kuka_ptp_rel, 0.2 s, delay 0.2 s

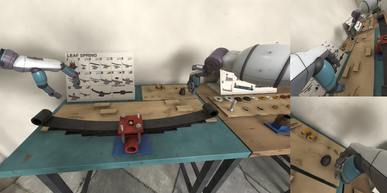R joints 141 56 -105 91 73 -58 45, 895 -362 48, 0 0 -100, 100 -6 0, 9, tips 21 42 153, 34 73 155, 9 70 154. L joints -22 106 70 110 117 -46 -20, 718 298 170, 17 -20 -97, -63 73 -26, 57, tips 21 -19 153, 30 -97 155, 6 -96 155. Torso joints 269. Base. Head -4 31. Camera 270 -6 391, 85 -6 -52, -7 -100 0

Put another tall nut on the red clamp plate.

R: PTP_REL {A1 0.20, A2 -0.02, A3 0.30, A4 -0.12, A5 0.27, A6 -0.42, A7 -0.29}
R: GRIP(0.0)
L: GRIP(56.7)
